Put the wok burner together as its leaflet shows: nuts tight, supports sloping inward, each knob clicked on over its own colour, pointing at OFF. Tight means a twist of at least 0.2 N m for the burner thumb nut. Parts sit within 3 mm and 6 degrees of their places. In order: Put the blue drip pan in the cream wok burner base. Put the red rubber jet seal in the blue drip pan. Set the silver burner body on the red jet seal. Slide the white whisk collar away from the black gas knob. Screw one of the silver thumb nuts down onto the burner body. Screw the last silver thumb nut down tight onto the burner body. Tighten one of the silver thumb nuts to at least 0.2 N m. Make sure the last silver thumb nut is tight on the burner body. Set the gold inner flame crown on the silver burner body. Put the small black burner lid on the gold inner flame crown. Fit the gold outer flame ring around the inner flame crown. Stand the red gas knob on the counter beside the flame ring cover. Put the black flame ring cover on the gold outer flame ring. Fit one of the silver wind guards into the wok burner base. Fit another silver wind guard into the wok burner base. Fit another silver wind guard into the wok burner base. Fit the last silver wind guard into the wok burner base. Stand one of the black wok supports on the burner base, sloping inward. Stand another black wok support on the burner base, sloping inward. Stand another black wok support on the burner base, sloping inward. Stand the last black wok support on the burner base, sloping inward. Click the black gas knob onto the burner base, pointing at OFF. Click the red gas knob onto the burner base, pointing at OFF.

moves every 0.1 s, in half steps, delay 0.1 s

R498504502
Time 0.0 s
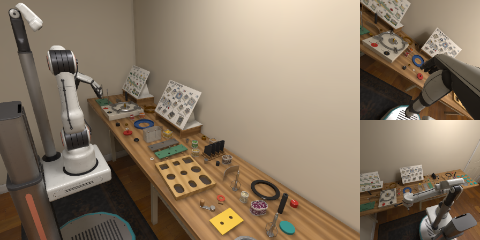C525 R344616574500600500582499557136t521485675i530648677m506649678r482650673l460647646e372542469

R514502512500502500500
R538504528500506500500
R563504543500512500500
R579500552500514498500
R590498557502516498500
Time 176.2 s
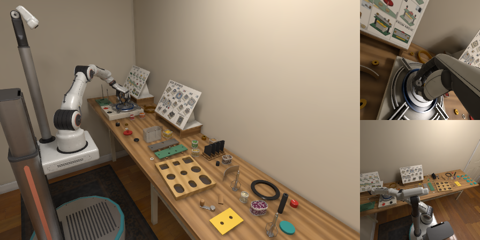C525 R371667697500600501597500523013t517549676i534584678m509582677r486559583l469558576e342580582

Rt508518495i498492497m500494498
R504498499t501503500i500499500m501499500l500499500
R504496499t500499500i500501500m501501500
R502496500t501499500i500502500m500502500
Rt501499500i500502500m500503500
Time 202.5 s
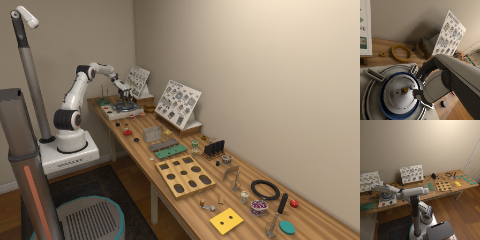C525 R381656683501600500598499480038t521537676i533595678m509596678r486557590l469556582e345579582

Rr500500502l501500502
Rr500500501
hold
hold
R498500500500488500500
R497502505500474500500
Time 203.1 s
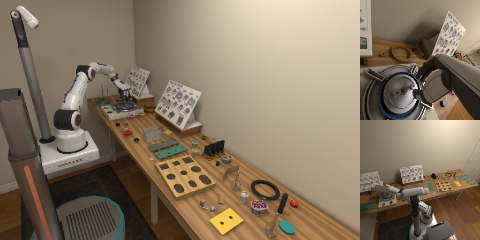C525 R381656684500600500598499481037t521537676i533595678m509596678r486557593l470555584e345579582

R493502507500464500500
R491504508502458500500
R492504510502454500500
R492504510502452500500
R492502510502454500500
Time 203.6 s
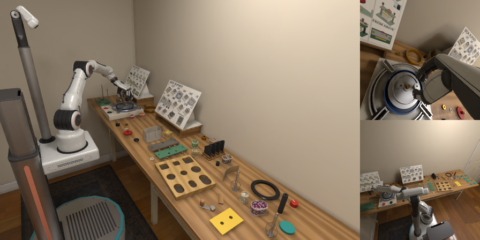C525 R379658687501600499598499518037t521537676i533595678m509596678r486557593l470555584e344571575

R489502508502452502500
R490502510502452502500
R492504510502454502500
R492504510502452500500
R492504510504452499500
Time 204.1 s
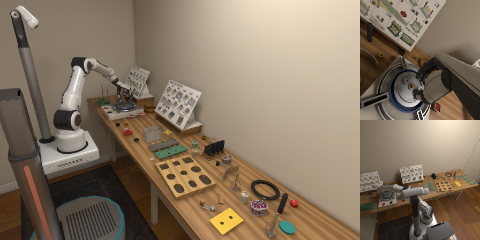C525 R376659690501600499578500563037t521537676i533595678m509596678r486557593l470555584e347564567

R492504510504454501500
R492504510503454504500
R492504510500452502500
R492502512502452502500
R492502512502454502500
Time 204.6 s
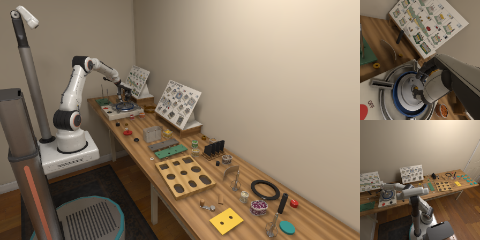C525 R374660693501600499546500589037t521537676i533595678m509596678r486557593l470555584e350562565

R494502509502456502500
R494502509503456504500
R496504509503458504500
R495510507503468504500
R496518503502480502500
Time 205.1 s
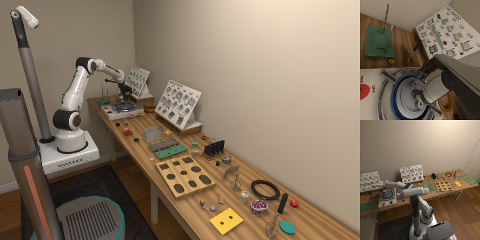C525 R372661697501600500505500600037t521537676i533595678m509596678r486557593l470555584e355565568

R498524500502490502500
R500522498
R501516496
hold
hold
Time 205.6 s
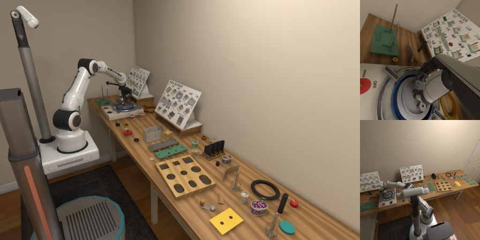C525 R372666697500600501501499600037t521537676i533595678m509596678r486557593l470555584e356566569

Rt500501501
Ri500499501m500497500
Rt500505500i500496500m500495500
Rt500507500i500495500m500494500
Ri500494500m500494500
R500500498500500500500t499505500i500495500m500494500
Rt499505500i500495500m500494500
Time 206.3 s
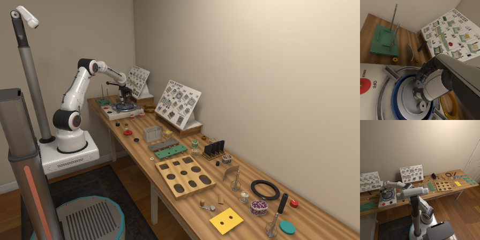C525 R372666697500600501501499600025t522543677i533590678m509589678r486557593l470555584e356566569

Rt499502500i500495500m500494500
Rt500501499i500498500m500494500
Rt500503499m500499499
R499500496t501516496i499494498m500495497r500500499l500500499
Rt502526492i498489496m500491495r500500496l500500496
Rt502527491i498487496m500489495l501501496
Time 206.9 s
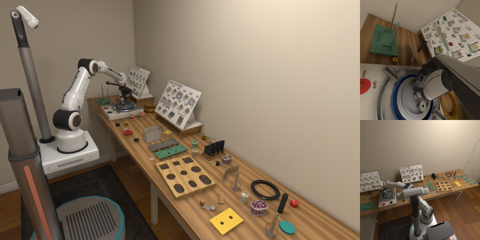C525 R372666697500600501501499600017t522545677i534586678m509582678r486557593l470555584e356566569

Rr500500496l501501496
R500500498500502500500t503529490i498485495m499487494r500500496l501501496
R498500498500516500500t503532488i497484494m499486493r500501496
R497500496500532500500t504535486i497482493m499485492r500501496l500501497
R497500496500540500500r500501496l500501497
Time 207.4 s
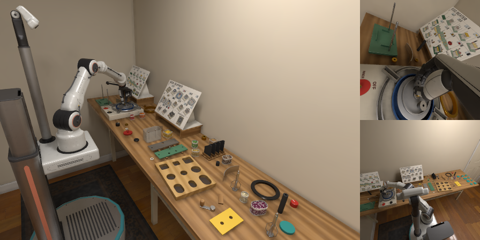C525 R372666697500600500506500600015t521547677i534584678m509581678r486557586l470557577e355566569

R498500498500542498500i496483494r500501496l500501497
R498500498500542498500i496484494m498483492r500501497l500501497
R499500496500544498500
R499500496500550498500t511534487r499502498l500501499
R500500498500556498500
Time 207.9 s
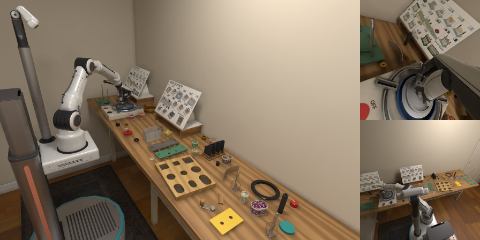C525 R371666697499600501544500590012t516549676i535583678m508582677r486559581l469559573e350565569

R502500498500560498500t514533488r499502499
R501500496497560496500t517533488
R499500496497562496500
R498500500500560498500t517532488i495481493m500490495r500501499
R498498500500560498500t519532487
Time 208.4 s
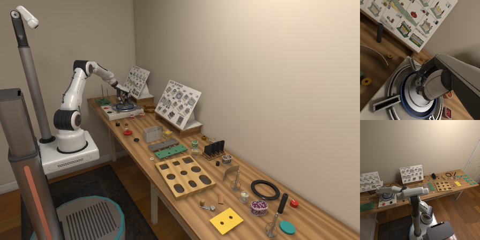C525 R372666697500600501584500555008t513551675i535584678m508577676r485561580l469559572e345571575

R496498501498550498500t520532487i495480492m500494497
R496500501498528498500t523532487
hold
Rt526532487m499491496
Rt527532487
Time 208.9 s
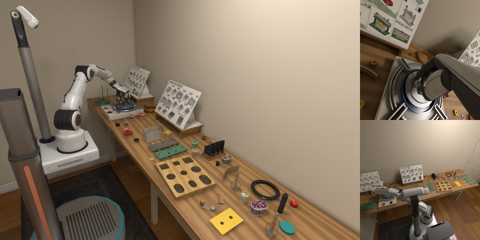C525 R372666697501600500597499524006t510552674i534583678m509576675r486561579l469559572e342580582

Rt515520494i497489496m499495498
R496498501t503503500i499498500m500499500
R498496500t500499500i500501500m500501500
Rt501499500i500501500m500502500
R498494500t502498500i500502500m500502500
R498492500t502498500i500502500m500503500
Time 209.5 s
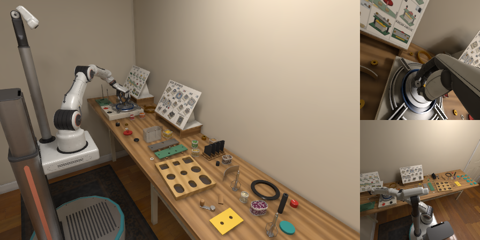C525 R372666697501600500597499524010t508550675i534585678m509577675r486561579l469559572e342580582

R500484498t505492501i500507500m501510501r500498503l501498503
R498468498t510486501i500511500m501518502r500496505l501497504
R497458496t510489501i499508500m500517502r500497509l501498508
R499460496t506495501m500507501r500499507l501499506
R501472496t502500501r500500506l501499505
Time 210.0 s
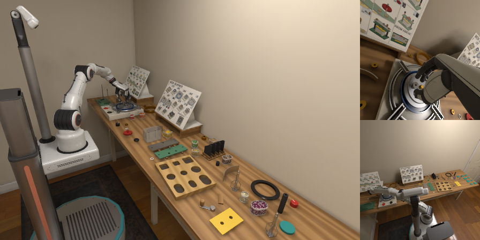C525 R372660697501600500597499523038t519537676i534595678m509596677r486558586l469556577e342579581

R502486498l501499503
Rt501501500r500500503l500500503
Rr500500503l500500502
hold
hold
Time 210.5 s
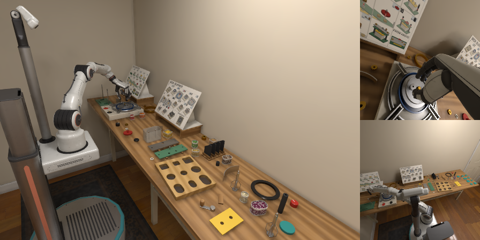C525 R372656697501600500597499523038t521537677i533596678m509596677r486557593l469556584e342578581

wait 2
R499500494
hold
R499500496
hold
R500498498
R499478496
R501452494500498500500
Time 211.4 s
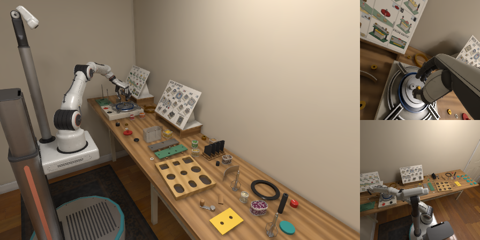C525 R372656697501600500597499523038t521537677i533596678m509596677r486557594l470555584e342578581

R509448482498486498500
R516466465495474495500
R520488454495468495500
R522496453495464493500
R524502453493464493500
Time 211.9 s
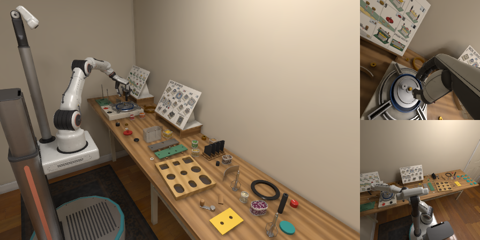C525 R375647691504600497592498539038t521537677i533596678m509596677r486557594l470555584e343568572

R524502453493464493500
R523502451495464495500
R521502451495464495500
R522504453495466493500
R522504455493466493500
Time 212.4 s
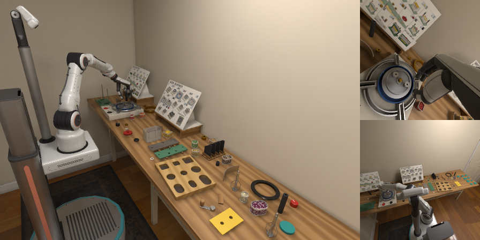C525 R382647678512599494572496569038t521537677i533596678m509596677r486557594l470555584e346556556

R522502453493464495500
R524500453495464495500
R525500451495464495500
R526502452493466495500
R530504452495466493500
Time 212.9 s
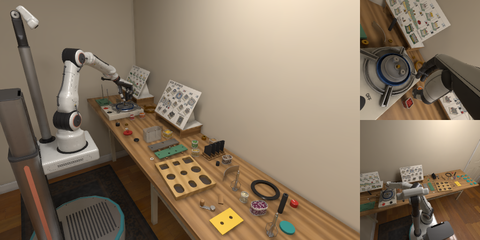C525 R388648666521598493544497590038t521537677i533596678m509596677r486557594l470555584e349549543

R532504453497464493500
R533504457499466494500
R533504461499468494500
R532506466501472496500
R531504472501474496500
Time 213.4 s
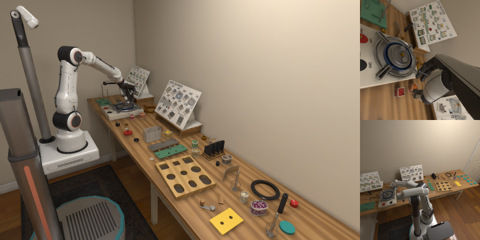C525 R397649655529596499512498599038t521537677i533596678m509596677r486557594l470555584e350546532

R530504474501478496500
R528504474501478496500
R528504476501478496500
R528504476501476494500
R528506474501476494500
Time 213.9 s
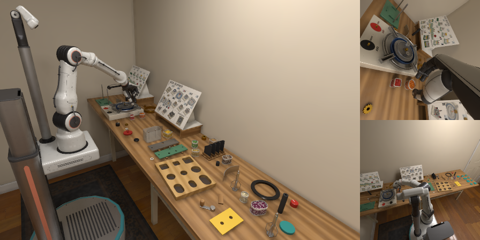C525 R406649648534594507489496599038t521537677i533596678m509596677r486557594l470555584e352545528

R531504472503476495500
R533504469503474495500
R537506467501470494500
R540508464501466492500
R546506461502464491500
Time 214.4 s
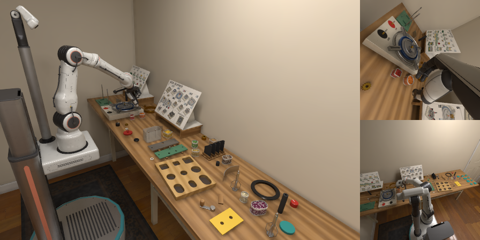C525 R414650642536592518465496594038t521537677i533596678m509596677r486557594l470555584e355545526

R548506461502464491500
R548510463502464491500
R546518463501464492500
R539516468501470492500
R530516474499476494500
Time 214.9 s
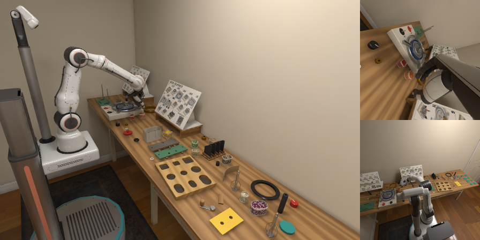C525 R427649633535587534435497576038t521537677i533596678m509596677r486557594l470555584e362546527

R519514484497486496500
hold
hold
hold
R497500496500500500500
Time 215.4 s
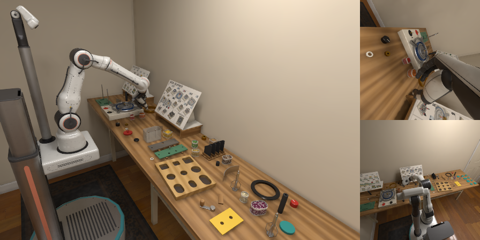C525 R431651630534587537427499568038t521537677i533596678m509596677r486557594l470555584e366548529

hold
R500502498
hold
hold
B500496500
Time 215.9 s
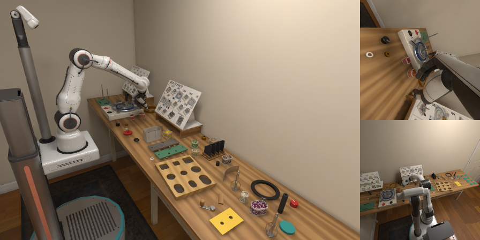C525 R431650630534586537427499568038t521537677i533596678m509596677r486557594l470555584e366547529

B500488500
B501478500
B501470500
B501462500
B501456500
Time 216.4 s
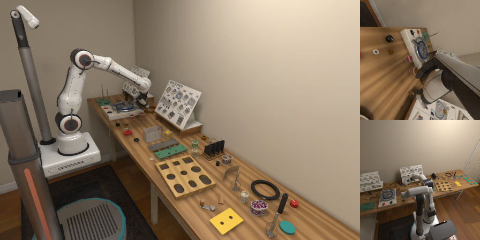C525 R436651623534587537427500568038t521537677i533596678m509596677r486557594l470555584e371548522

B502449500
B502443499
B502438499
B502433499
B501432500
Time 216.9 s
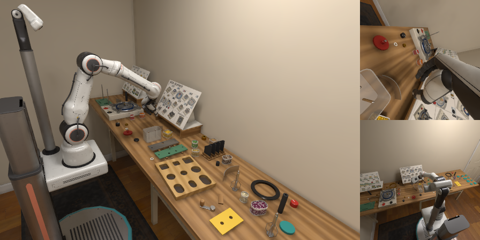C525 R457651596533587538427498568038t521537677i533596678m509596677r486557594l470555584e388547499

B501432500
B502431500
B502431499
B502433499
B502436500
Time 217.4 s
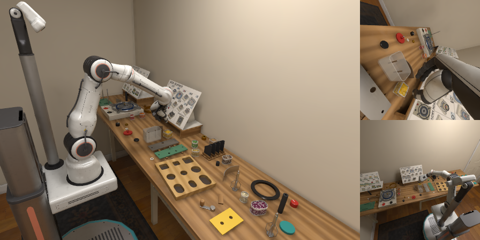C525 R477651569534587537427499568038t521537677i533596678m509596677r486557594l470555584e410548469

B502440500
B502445500
B502451500
B501458500
B501466499
